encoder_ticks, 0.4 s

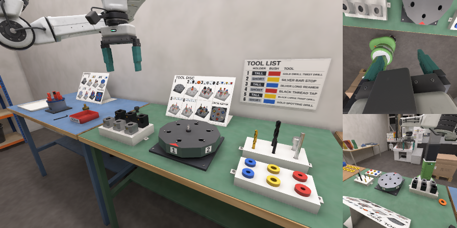R joints 31 99 82 108 -101 -95 -140, 357 -409 377, 0 0 -100, 0 -100 0, 94. Torso joints 555. Base. Camera -125 -709 415, 90 26 -36, 27 -96 -4
2398,3170,2981,3278,902,969,456,94,555,0,0,2048

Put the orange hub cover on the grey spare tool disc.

2335,3165,2963,3290,899,953,504,74,555,0,0,2048
